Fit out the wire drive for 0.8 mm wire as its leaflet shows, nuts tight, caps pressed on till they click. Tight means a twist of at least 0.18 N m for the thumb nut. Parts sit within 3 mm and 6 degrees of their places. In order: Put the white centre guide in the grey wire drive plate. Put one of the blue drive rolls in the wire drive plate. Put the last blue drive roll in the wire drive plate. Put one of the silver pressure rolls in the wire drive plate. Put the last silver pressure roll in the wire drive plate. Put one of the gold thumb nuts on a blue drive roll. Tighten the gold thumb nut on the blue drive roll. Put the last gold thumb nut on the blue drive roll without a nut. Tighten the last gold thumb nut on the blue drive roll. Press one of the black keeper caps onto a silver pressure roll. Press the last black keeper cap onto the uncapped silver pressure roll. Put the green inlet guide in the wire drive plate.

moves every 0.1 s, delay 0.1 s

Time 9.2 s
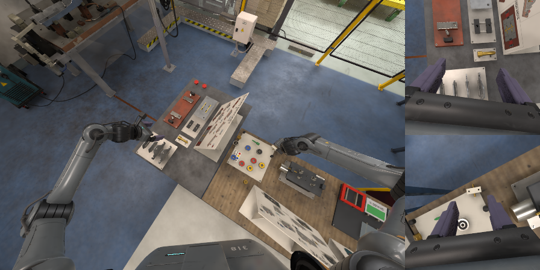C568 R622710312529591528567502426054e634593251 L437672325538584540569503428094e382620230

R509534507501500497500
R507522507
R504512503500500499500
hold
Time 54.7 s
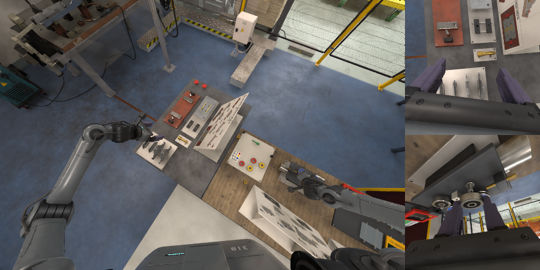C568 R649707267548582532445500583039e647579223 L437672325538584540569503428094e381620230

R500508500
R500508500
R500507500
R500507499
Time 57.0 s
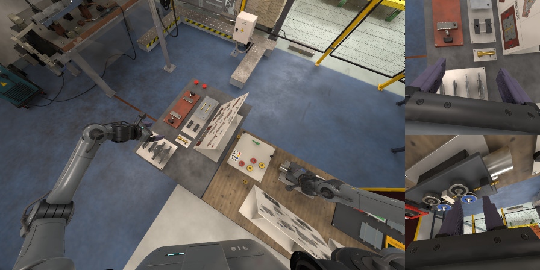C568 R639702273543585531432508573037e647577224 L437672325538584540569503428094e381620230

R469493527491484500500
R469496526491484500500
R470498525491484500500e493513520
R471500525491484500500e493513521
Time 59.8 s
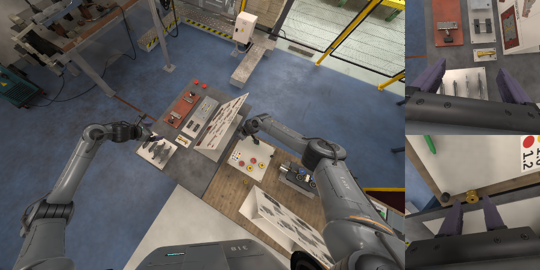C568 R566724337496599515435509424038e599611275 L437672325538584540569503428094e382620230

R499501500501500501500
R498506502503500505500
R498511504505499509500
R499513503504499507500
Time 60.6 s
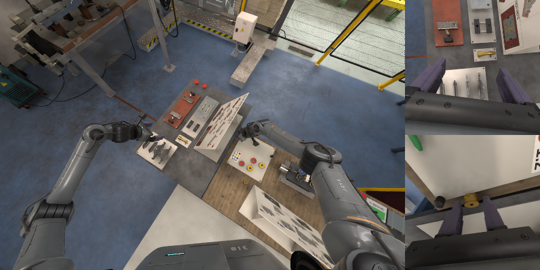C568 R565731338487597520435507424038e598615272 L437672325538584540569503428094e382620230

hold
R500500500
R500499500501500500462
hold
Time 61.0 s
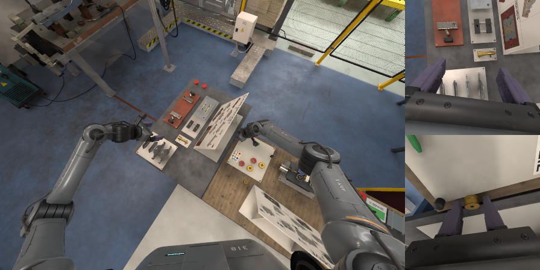C568 R565731338487597521435507424038e598615272 L437672325538584540569503428094e382620230

hold
hold
hold
hold
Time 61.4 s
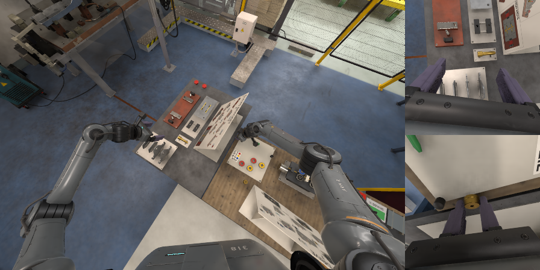C568 R565731338487597521435508424026e599615272 L437672325538584540569503428094e382620230

hold
hold
R501491500499499499500
R502480499499497499500e513486503
R507472497499492497500e520479503
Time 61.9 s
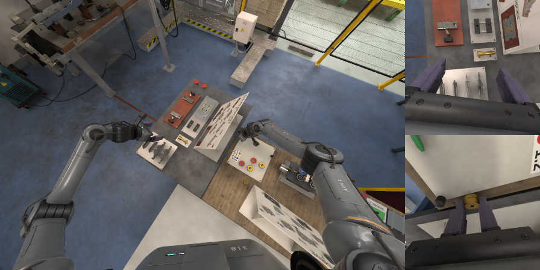C568 R565726338488597520437508423026e602612273 L437672325538584540569503428094e382620230

R511470492498486495500
R516473488498483494500
R520477486498483494500
R522481484497483495500
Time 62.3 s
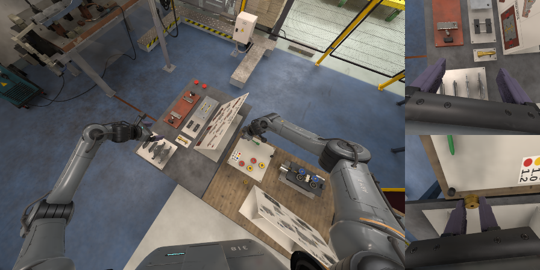C568 R572714333492599515457510410026e611602272 L437672325538583540569503428094e381620230

R522483484496482495500
R522486483496482495500
R523488484497483495500
R523490484496483495500
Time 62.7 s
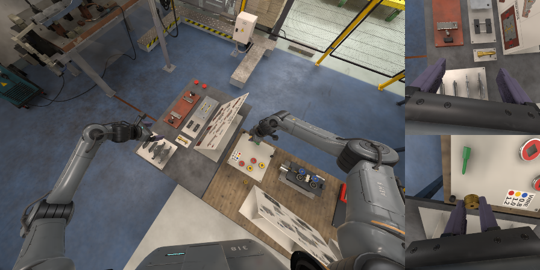C568 R582708326496600509484508402026e619596270 L437672325538583540569503428094e381620230

R522490484496483496500
R522490484496482496500
R522491484496482496500
R522493485496483497500
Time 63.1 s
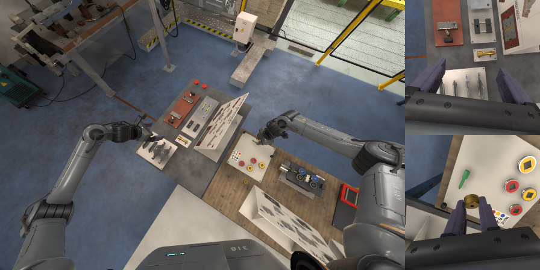C568 R592704319501600502512502401026e624591267 L437672325538583540569503428094e381620230

R521493485495483497500
R522493484495482497500e507488497
R521494485495482498500
R522494485495483498500
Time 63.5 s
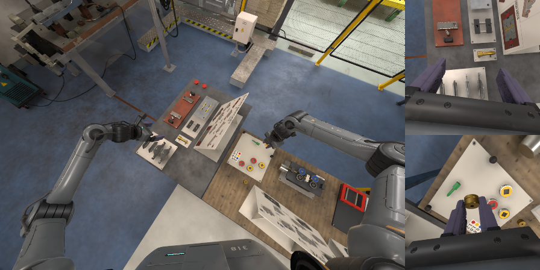C568 R602701312506600496539494408026e628586264 L437672325538583540569503428094e381620230

R521495485495483498500
R521495485494483498500
R520495484494483498500
R521495485494483499500
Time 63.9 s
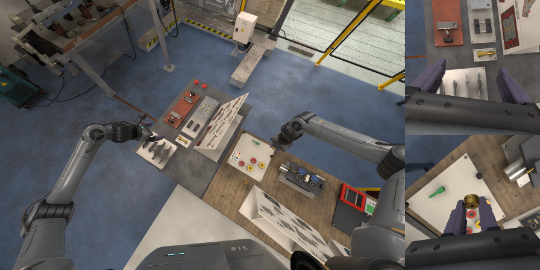C568 R611699305510599490561486422026e630583262 L437672325538584540569503428094e381620230

R522495485494482499500
R521496486494483499500
R521497484493483499500
R521496485493483500500
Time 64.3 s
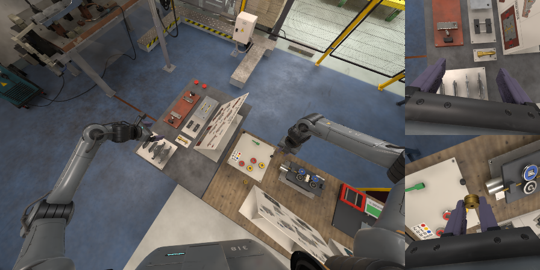C568 R621697298515597483580478444026e633581259 L437672325538584540569503428094e381620230

R522496485493483500500
R522497484493483500500
R521498484493483501500
R522497484492483501500
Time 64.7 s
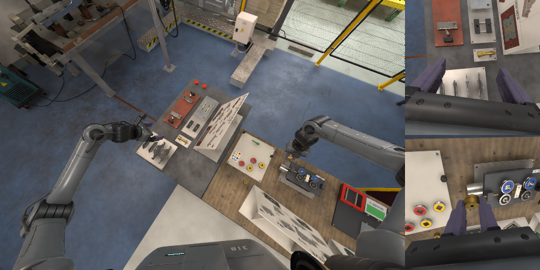C568 R630696291520595478592474469026e635579256 L437672325538584540569503428094e381620230

R522497485492484501500
R522498485492484502500
R523499483492484502500
R523499483492484502500e503495496
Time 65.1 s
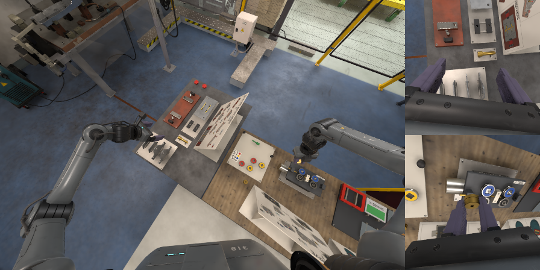C568 R641695284524593471597474497026e637579254 L437672325538584540569503428094e382620230

R523499483492484502500
R524499484492484502500
R525500482491484502500
R525501481491484503500
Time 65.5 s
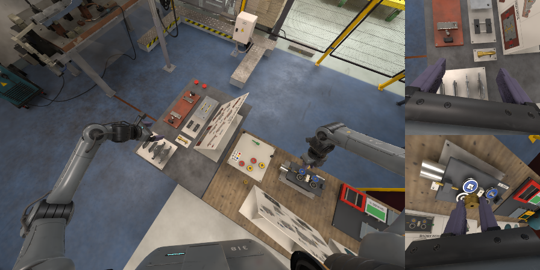C568 R651694276528590466595479524026e638577252 L437672325538584540569503428094e381620230

R526502482491484504500
R527503481490485504500e502506493
R527505481491485503500e501506496
R527510481491485503500e499509498
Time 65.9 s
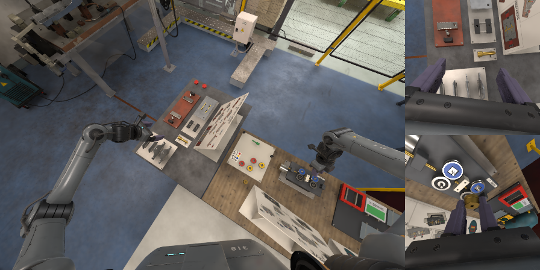C568 R663696267532586460587490548026e639579250 L437672325538583540569503428094e382620230

R524515484491486504500e496514502
R515518488493490503500
R506518496497494501500
R501511500
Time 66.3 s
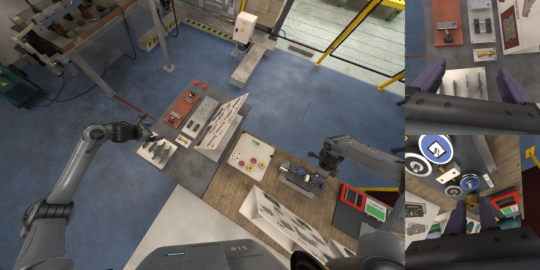C568 R670704262535583457578499562026e636586252 L437672325538584540569503428094e382620230

R500503500500500500500
hold
hold
R500503500
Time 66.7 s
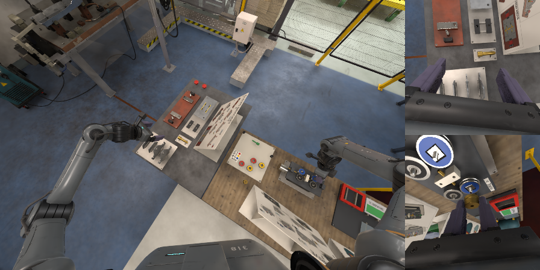C568 R670705262535583457578499562026e636586252 L437672325538584540569503428094e382620230

R501505499
R501506499
R501507500
R500508500
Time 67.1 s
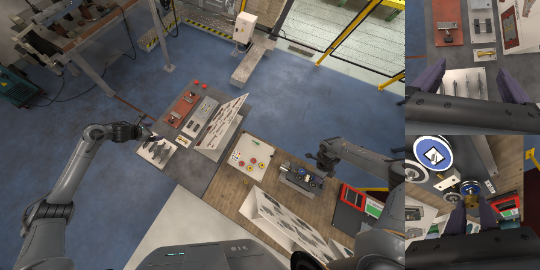C568 R671707262535583457578499562026e634588253 L437672325538584540569503428094e382620230

R499508500
hold
R499508501
hold
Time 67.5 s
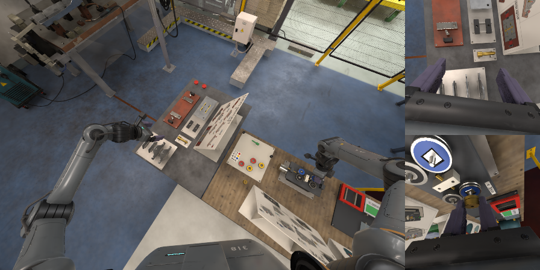C568 R671708262535582456579500562026e634590254 L437673325538583540569503428094e381620230

hold
R499501500
R500498500
R500495500
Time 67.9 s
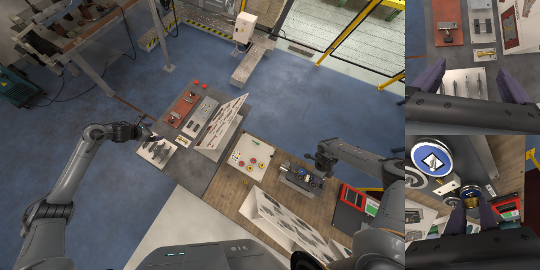C568 R671709262535583457578499562026e634589254 L437672325538584540569503428094e382620230

R500494500
R500496500
hold
hold
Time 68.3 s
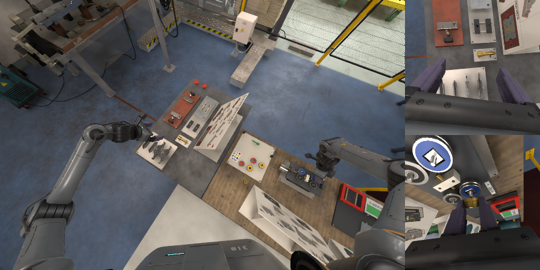C568 R671707262535583457578499562025e635588253 L437672325538584540569503428094e382620230

R500499500498500499500
R500499500495500497500
R500498501492500494500e486517513
R500497500490500491500
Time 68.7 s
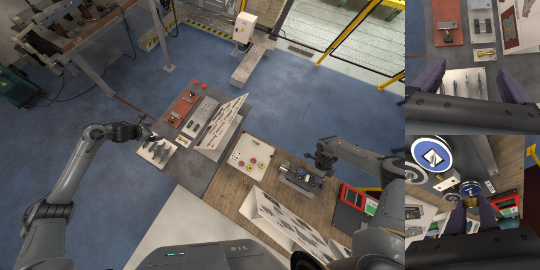C568 R671707262539578451578500562025e631592257 L437672325538584540569503428094e381620230

R500496499489500491500
R499496500489500491500
R499497500492500493500
R499498500495500496500
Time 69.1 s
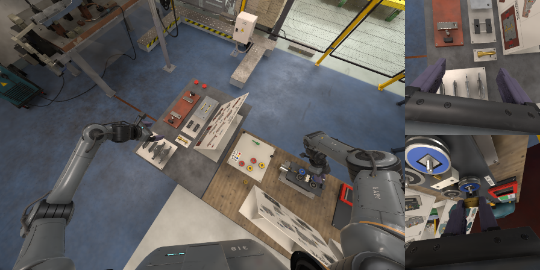C568 R670705262548565440578500562025e621601264 L437672325538584540569503428094e381620230

R501499500497500498500
hold
R500500500
hold
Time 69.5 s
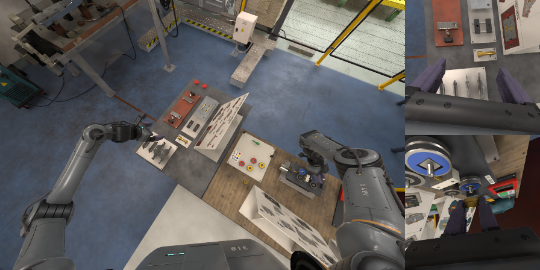C568 R670705262549562439578500562025e618603265 L437672325538584540569503428094e381620230

hold
hold
R500505500
R500509500
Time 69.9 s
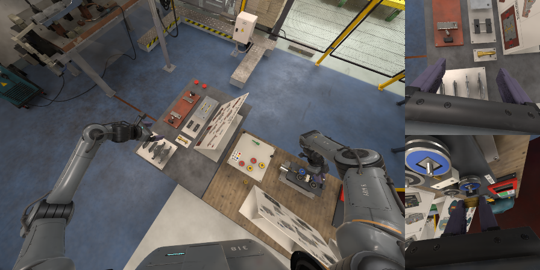C568 R671706262548562439579500562025e617604265 L437672325538583540569503428094e382620230

R500509500
R500506501
hold
hold
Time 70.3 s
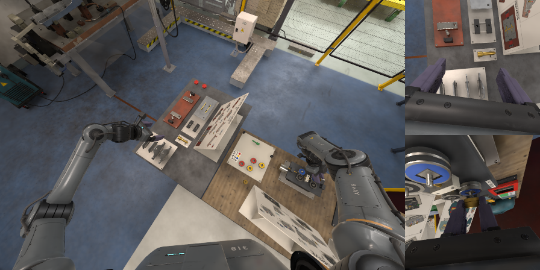C568 R671707262549562438579500562025e614608266 L437672325538583540569503428094e381620230

hold
R500502500
R501500500
hold
hold
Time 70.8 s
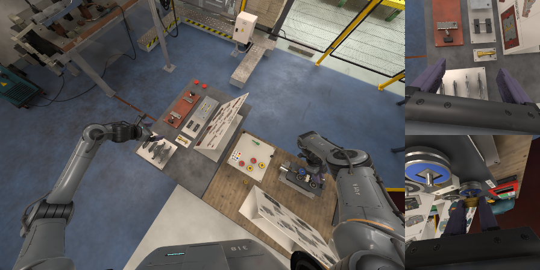C568 R671707262549562439578500562025e615607266 L437672325538584540569503428094e381620230

R501502500
R501504500
hold
hold
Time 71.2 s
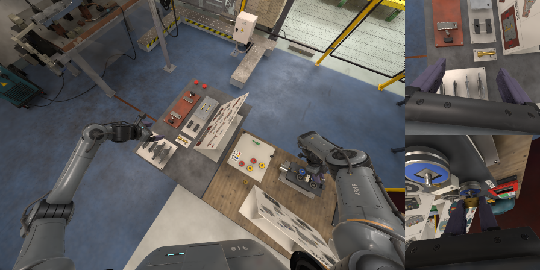C568 R671707262548562438579500562025e614608266 L437672325538583540569503428094e381620230

R500502499
R500500499
hold
R499500498
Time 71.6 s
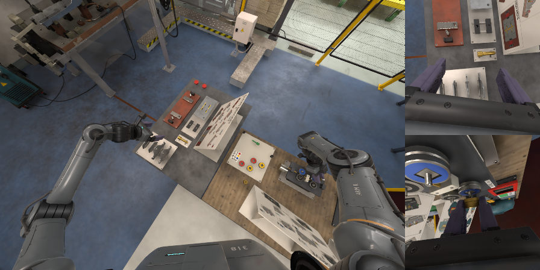C568 R671707262549562439578500562025e616606265 L437672325538584540569503428094e381620230

R499502499
R500504500
hold
hold
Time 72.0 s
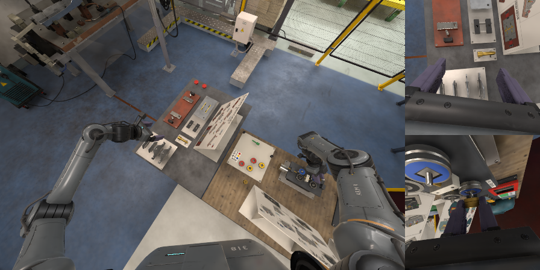C568 R671707261549562438579500562025e615607266 L437672325538583540569503428094e381620230

hold
hold
R499502500
R499500500
R498500500
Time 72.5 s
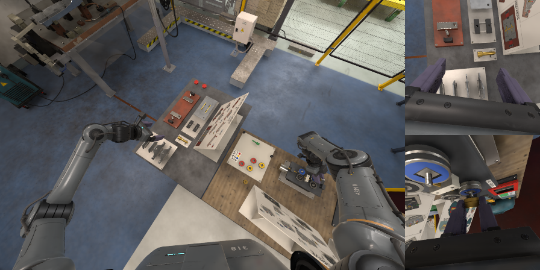C568 R671707261549562439578500562025e616606265 L437672325538584540569503428094e381620230

hold
R499502500
R499504500
hold
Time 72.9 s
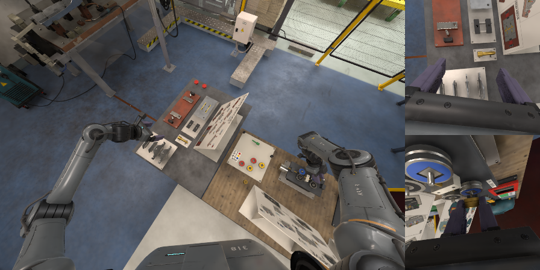C568 R671707261549562439579500562025e616606265 L437672325538583540569503428094e381620230

hold
R499502500
R499500501
hold
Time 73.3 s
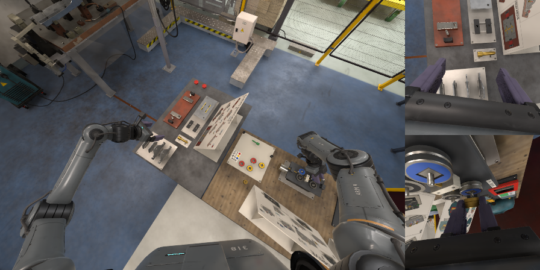C568 R671707261549562438578500562025e616606266 L437672325538584540569503428094e381620230

R499500501
R499502501
R499504501
hold
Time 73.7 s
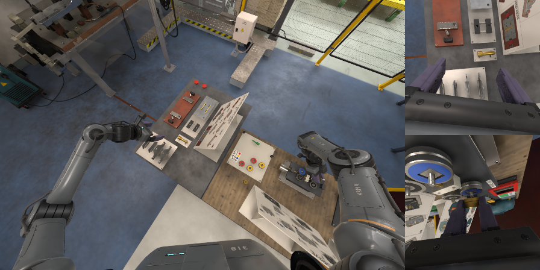C568 R670707262549562438579500562025e615607266 L437672325538583540569503428094e381620230

R499504500
hold
R500501498500500500500
hold
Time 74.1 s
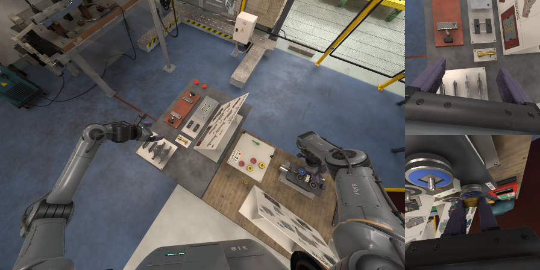C568 R670708262549562439578499562025e615607266 L437672325538584540569503428094e381620230

R499501499
R500503499
R499504499
R499504499
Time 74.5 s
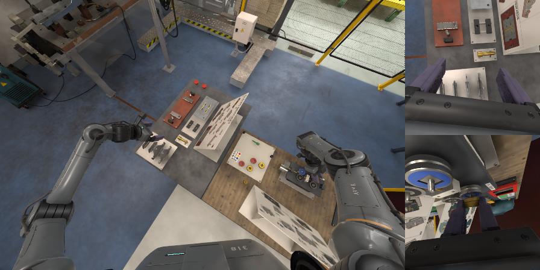C568 R670709262549562439578499562026e613609266 L437672325538583540569503428094e381620230

hold
hold
R500503498500504501500
R499503496500508501500
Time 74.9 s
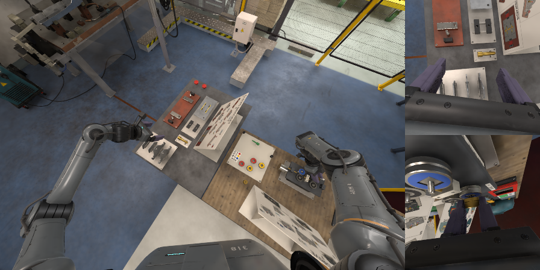C568 R670709262548562438579499561025e611611266 L437672325538583540569503428094e381620230

R499503495501508500500e478520500
R499501498501506500515e484513501
R499501499500503500508
hold
